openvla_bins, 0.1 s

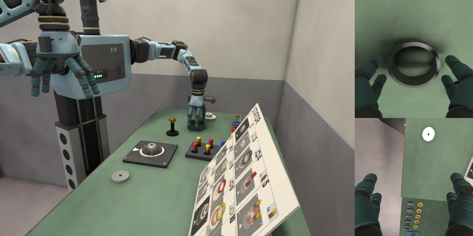R -269 -67 549, 0 94 35, 99 4 -11, 112, tips 19 -66 131, 19 66 131, -19 66 131, -19 -66 131. L 97 12 1141, -1 93 35, -39 32 -86, 97, tips 19 57 131, 19 -57 131, -19 -56 131, -19 57 131. Base. Camera 451, 0 -94 -35

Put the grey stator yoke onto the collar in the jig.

128 128 128 128 128 128 255 128 128 128 128 128 128 128 128 128 128 128 128 128 130 128 128 128 128 199 128 126 128 128 130 128 128 130 128 128 126 128 128 128 128
